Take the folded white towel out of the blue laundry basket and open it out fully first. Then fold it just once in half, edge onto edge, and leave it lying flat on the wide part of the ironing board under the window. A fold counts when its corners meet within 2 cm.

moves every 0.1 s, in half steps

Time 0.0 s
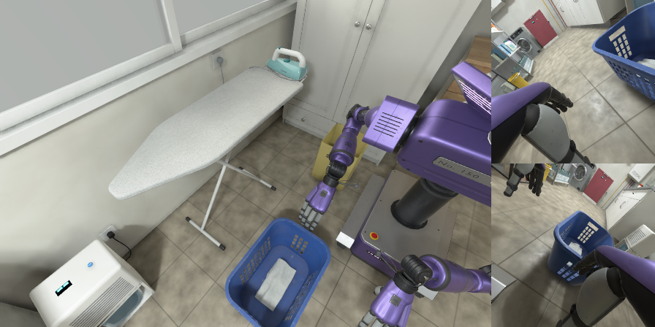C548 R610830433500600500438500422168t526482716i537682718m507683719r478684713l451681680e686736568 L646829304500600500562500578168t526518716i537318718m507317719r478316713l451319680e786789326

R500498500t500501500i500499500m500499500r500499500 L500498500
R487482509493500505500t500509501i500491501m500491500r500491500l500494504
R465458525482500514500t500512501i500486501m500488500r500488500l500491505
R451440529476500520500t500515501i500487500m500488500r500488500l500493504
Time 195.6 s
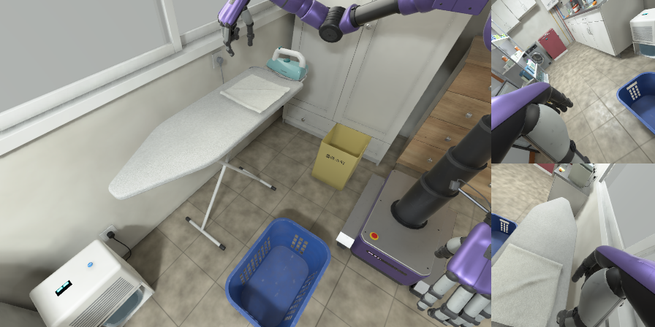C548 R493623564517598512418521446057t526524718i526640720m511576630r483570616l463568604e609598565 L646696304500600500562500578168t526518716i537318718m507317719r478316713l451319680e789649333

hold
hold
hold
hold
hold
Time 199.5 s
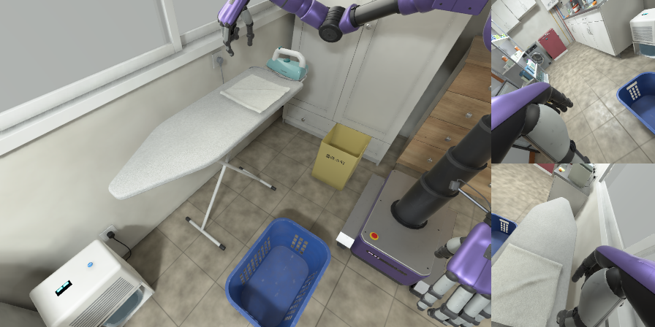C548 R492623564517598512418521446057t526524718i526640720m511576630r483570616l463568604e608598565 L646696304500600500562500578168t526518716i537318718m507317719r478316713l451319680e789649333

hold
hold
hold
hold
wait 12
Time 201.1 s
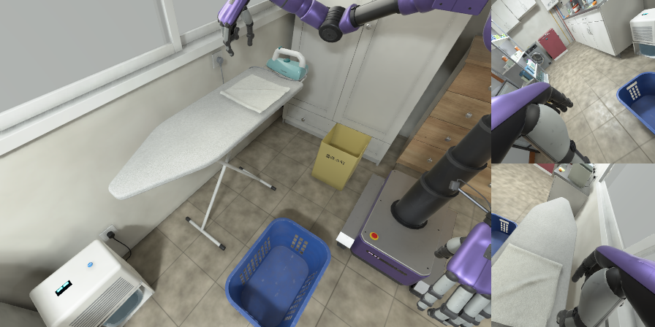C548 R492623564517598512418521446057t526524718i526640720m511576630r483570616l463568604e608598565 L646696304500600500562500578168t526518716i537318718m507317719r478316713l451319680e789649333

hold
hold
hold
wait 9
R520490464499504503500t500501500i500499500
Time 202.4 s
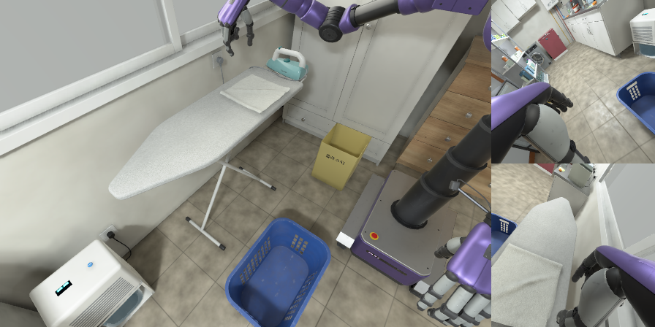C548 R493623564517598511418521447057t526524718i526640720m511576630r483570616l463568604e608598565 L646696304500600500562500578168t526518716i537318718m507317719r478316713l451319680e789649333

R540482427497510505500t500493500i500507500e522528495
R550476407499510504500t500485500i500515500e533526506
R553476408497510503500e531508518
R549482409494510502500e524502516
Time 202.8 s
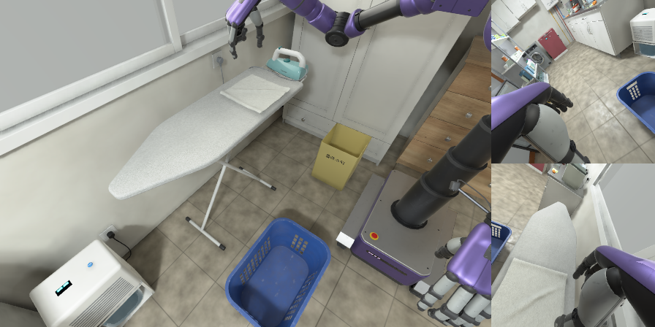C548 R502618545513599511412516455078t526510718i526654720m511576630r483570615l463568604e618605567 L646696304500600500562500578168t526518716i537318718m507317719r478316713l451319680e789649333

R548484412492510501500e513508502
R547482410490508501500e506500505
R548480407492508501500e504488513
R549480409492508501500e495490504
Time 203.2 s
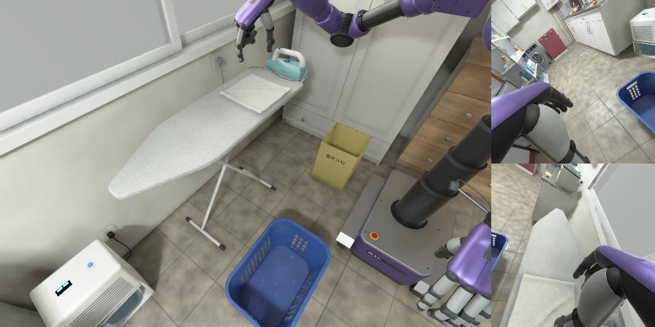C548 R511614525510599508408512462080t526509718i526654720m511576630r483570616l463568604e625607570 L646696304500600500562500578168t526518716i537318718m507317719r478316713l451319680e789649333

R549480409492510501500e486502490
R549480409492510501500e485488500
R549478409492508501500e481470514
R549478411492508501500e473472507
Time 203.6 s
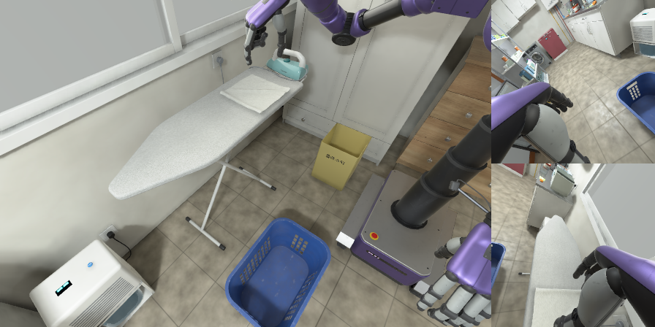C548 R521610506506600505405508469080t526509718i526654720m511576630r483570615l463568604e627606572 L646696304500600500562500578168t526518716i537318718m507317719r478316713l451319680e789649333

R547482416492508501500
R529488447
R513494481
hold
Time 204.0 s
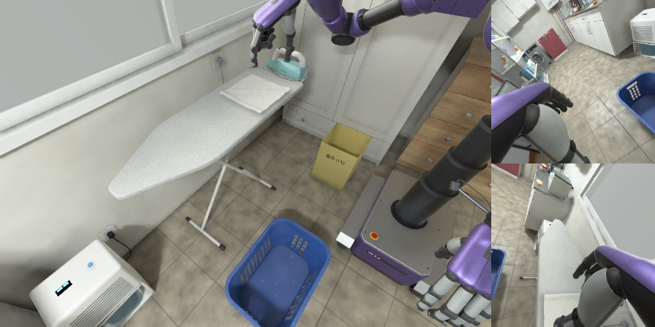C548 R526608496505600503404506472080t526509718i526654720m511576630r483570615l463568604e626606571 L646696304500600500562500578168t526518716i537318718m507317719r478316713l451319680e789649333

hold
hold
R502498499
R502500499
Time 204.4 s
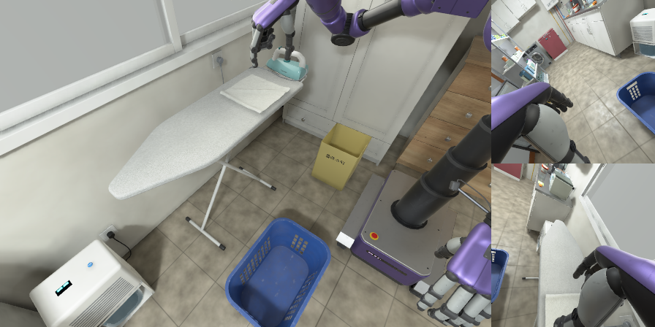C548 R526608496507600502404507471080t526509718i526654720m511576630r483570615l463568604e625606571 L646696304500600500562500578168t526518716i537318718m507317719r478316713l451319680e789649333

hold
hold
R503498501
hold
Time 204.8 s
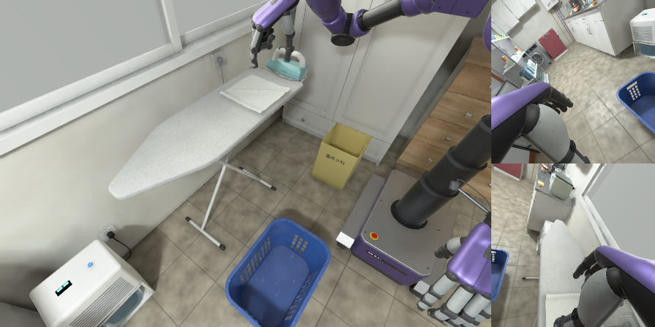C548 R526608496507600502404507471080t526509718i526654720m511576630r483570616l463568604e625606571 L646696304500600500562500578168t526518716i537318718m507317719r478316713l451319680e789649333

hold
hold
hold
hold
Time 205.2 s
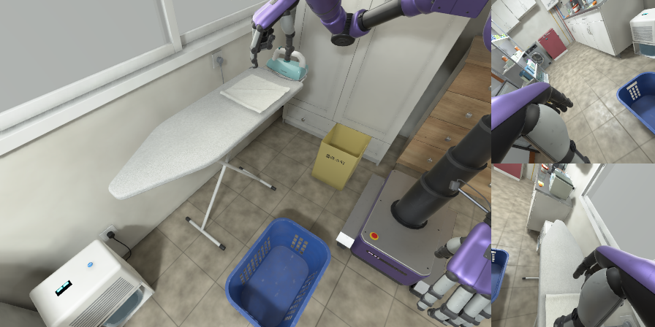C548 R526608496507600502404507471080t526509718i526654720m511576630r483570616l463568604e626607571 L646696304500600500562500578168t526518716i537318718m507317719r478316713l451319680e789649333

hold
hold
hold
hold
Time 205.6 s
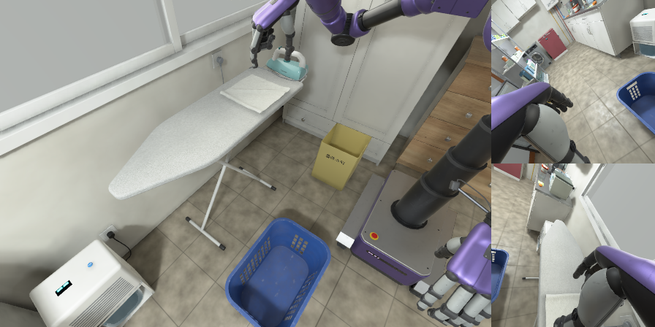C548 R526608496507600502404507471080t526509718i526654720m511576630r483570616l463568604e625607571 L646696304500600500562500578168t526518716i537318718m507317719r478316713l451319680e789649333

done
